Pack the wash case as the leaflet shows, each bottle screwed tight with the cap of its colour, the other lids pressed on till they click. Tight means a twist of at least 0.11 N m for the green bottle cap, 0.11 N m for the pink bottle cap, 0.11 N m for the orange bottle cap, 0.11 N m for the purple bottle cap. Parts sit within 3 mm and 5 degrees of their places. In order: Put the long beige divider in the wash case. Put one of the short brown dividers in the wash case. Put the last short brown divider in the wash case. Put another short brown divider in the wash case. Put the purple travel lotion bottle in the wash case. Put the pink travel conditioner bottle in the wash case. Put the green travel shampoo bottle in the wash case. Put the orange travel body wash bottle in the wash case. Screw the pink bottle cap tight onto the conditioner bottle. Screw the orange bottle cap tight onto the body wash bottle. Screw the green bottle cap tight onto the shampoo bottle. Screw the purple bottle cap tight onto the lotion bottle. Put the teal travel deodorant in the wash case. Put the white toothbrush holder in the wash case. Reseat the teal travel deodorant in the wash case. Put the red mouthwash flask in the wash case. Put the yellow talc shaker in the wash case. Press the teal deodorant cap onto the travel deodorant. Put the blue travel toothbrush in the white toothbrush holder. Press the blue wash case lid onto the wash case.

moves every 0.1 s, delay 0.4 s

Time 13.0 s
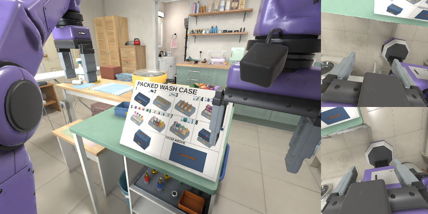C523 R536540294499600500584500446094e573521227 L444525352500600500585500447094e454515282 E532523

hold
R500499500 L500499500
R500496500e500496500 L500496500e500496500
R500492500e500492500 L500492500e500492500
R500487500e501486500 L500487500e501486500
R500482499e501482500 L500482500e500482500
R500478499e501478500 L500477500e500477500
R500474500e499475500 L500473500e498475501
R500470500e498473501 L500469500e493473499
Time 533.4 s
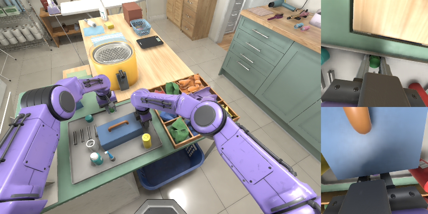C552 R481673353500600500453500588026e536583301 L430674376500600500591500542027e431572306 E500552

R500452500500503500500 L500472499
R500447499499504500500 L500469499
R502448499499506500500 L500467499
R505452498499508500500e515468500 L501466498
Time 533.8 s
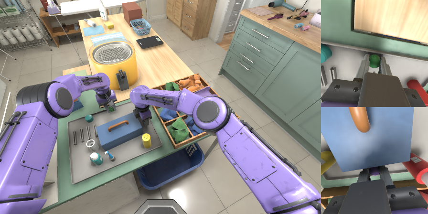C552 R481667353500600501454499589026e537579302 L430670376500600500591500542027e431569306 E500552

R511459497500513500500 L501466498
R517465497500517500500 L502467498
R519470496499520500500 L502467497
R519472496499521500500 L503468495500501500500
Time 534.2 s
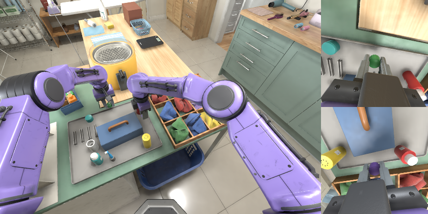C552 R481650353500600501459499591026e541566303 L430660376500600500591500542027e431561305 E500552

R519473496499522500500 L504469492500503500500
R519472496499522500500 L505470489500504500500
R520472497499522500500 L505471487500505500500
R519471497500521500500 L505471486500505500500
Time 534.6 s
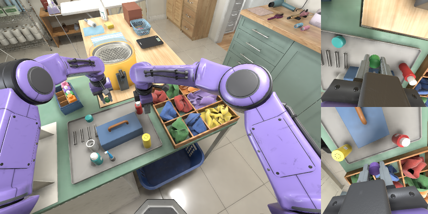C552 R486638352500600501478499597026e547555303 L431648375500600500591500542027e430552303 E500552

R519472497500521499500e516477492 L505471485499505500500
R519472496500521499500e515478491 L504471485499506500500
R519472496499521500500 L504470485499506500500
R519472496499522500500 L505470485500505500500
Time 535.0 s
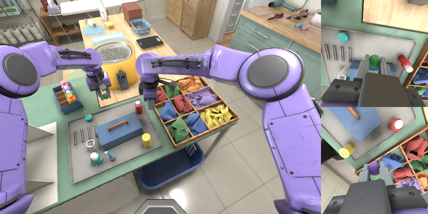C552 R493628351500600500504500600026e553546301 L432638371500600501593500538027e430542299 E500552

R519473496499522500500 L506470485500505500500
R521475495500521500500 L506470485500505500500
R525478493500521500500 L506470486499506500500
R528480490500521500500 L506471487499505500500
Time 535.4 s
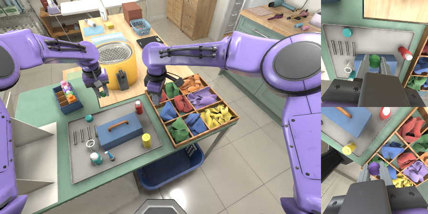C552 R499619350500600500529500596026e558538297 L434628366500600500595500531027e430533294 E500552

R531484488499521500500 L507472486499505500500
R533485487499521499500 L507473485500505500500
R534486486499522499500 L507475481500505500500
R533486486499522499500 L507478478500505500500
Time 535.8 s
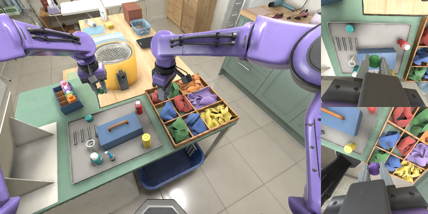C552 R507610348500600501552500585026e563530292 L436618361500600501597500525027e429525287 E500552

R533486486500521500500e522484479 L507480475499505500500e495483477
R533486487500521500500 L508482474499506500500e495484477
R534486487500521500500 L509483474499506500500e496485476
R534486486499521500500 L509484474500505500500e498486475
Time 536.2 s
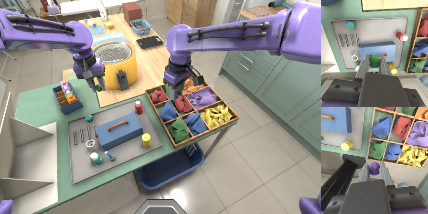C552 R518605344500600500572500569026e570522285 L438609356500600501598500519027e429519281 E500552

R534486486499521500500 L509483473500505500500e498486474
R534486486499521499500 L509482472500505500500e498487474
R533485486500522499500 L510482472499505500500e498488474
R531485486500521499500 L509483473499505500500
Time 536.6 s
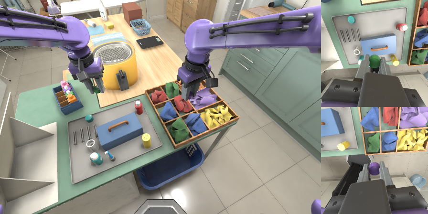C552 R530600339500600500588500548026e577517278 L441602347500600501599500513027e428513273 E500552

R529486487500520500500 L508485474499505500500
R527487488499518500500 L507486477499505500500
R522490490499515500500 L506489481e490496483
R517492493499511500500 L504491487500503500500e484500489
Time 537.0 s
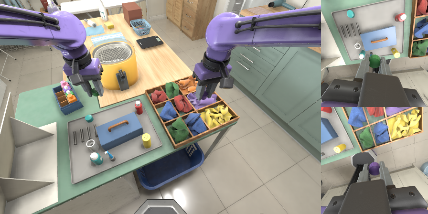C552 R541595334500600500597500524026e583513269 L444596338500600501600500507027e427508263 E500552

R510495496 L502495492e486501494
R504498499500503499500 Le492501498
hold
hold
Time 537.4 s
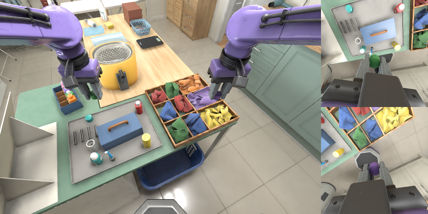C552 R550591330500600500600500504026e587510260 L446592330500600500600500502027e426505256 E500552

hold
hold
B500500501
B500500505
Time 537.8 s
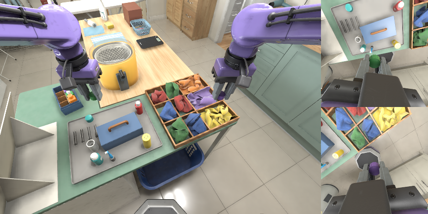C552 R552590329500600500600500500026e587509258 L447591329500600500600500501027e422506254 E500552

B500500511
B500500517
B500500522
B500500527
B500500532
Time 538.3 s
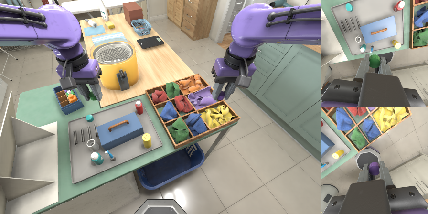C552 R552590329500600500600500500026e587509258 L447591329500600500600500501027e422506254 E500552

L499500500 B500500538
R499500500 B500500543
B500500548
B500500552
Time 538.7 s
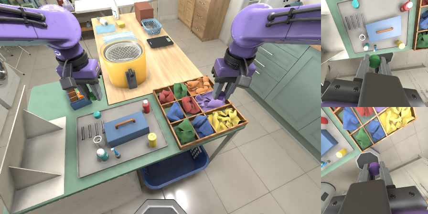C552 R552590329500600500600500500026e588509257 L447591329500600500600500501027e422506255 E500552

L499500499 B500500556
B500500561
B500500565
R499499500 B500500568
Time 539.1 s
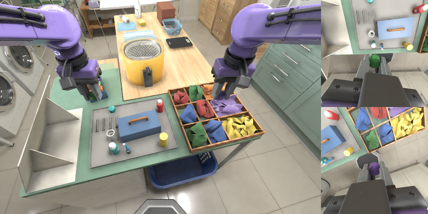C552 R551590330500600500600500500026e588509257 L446591329500600500600500501027e423506256 E500552

B500500571
B500500575
B500500578
B500500581
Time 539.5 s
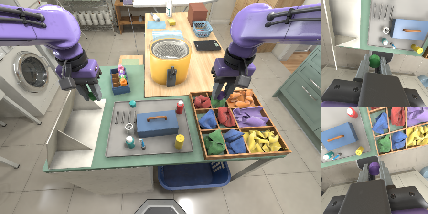C552 R551590330500600500600500500026e588509256 L446591329500600500600500501027e423506256 E500552

B500500583
Le497501500 B500500585
L499499499 B500500586
B500500587
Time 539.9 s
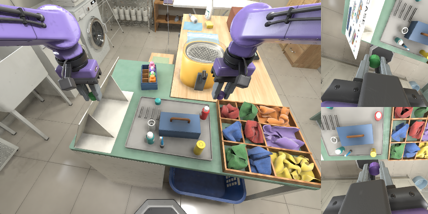C552 R551590330500600500600500500026e588509256 L446591328500600500600500501027e423506256 E500552

L499500499500499500500 B500500588
L500500499 B500500588
B500500589
B500500588
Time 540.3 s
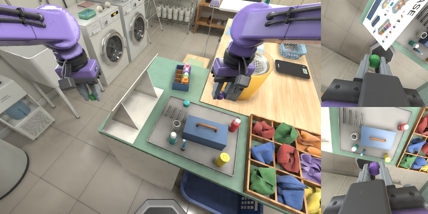C552 R551590330500600500600500500026e588509256 L446591328500600500600500501027e422506256 E500552

B500500588
B500500587
B500500586
B500500584
